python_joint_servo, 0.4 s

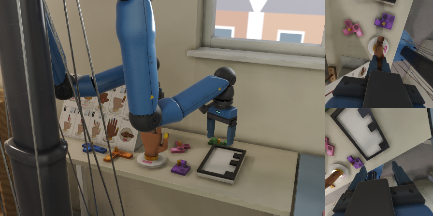R joints 22 -3 110 0 -108 -10, 390 -341 179, 0 0 -100, -21 -98 0, 74. L joints -43 7 101 2 -104 -36, 371 -66 187, 1 -7 -100, -98 -17 0, 14. Torso joints 842. Base. Camera -655 -769 741, 78 50 -37, 54 -84 0
right.servo_j([0.383, -0.045, 1.924, -0.003, -1.879, -0.174])
right.gripper.move(0.074)
left.servo_j([-0.748, 0.115, 1.762, 0.041, -1.821, -0.637])
left.gripper.move(0.014)
torso.move(0.842)
base.move(0.000, 0.000, 0.000)

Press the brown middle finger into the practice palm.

right.servo_j([0.384, -0.045, 1.923, -0.003, -1.879, -0.175])
left.servo_j([-0.747, 0.113, 1.751, 0.042, -1.807, -0.638])
left.gripper.move(0.000)
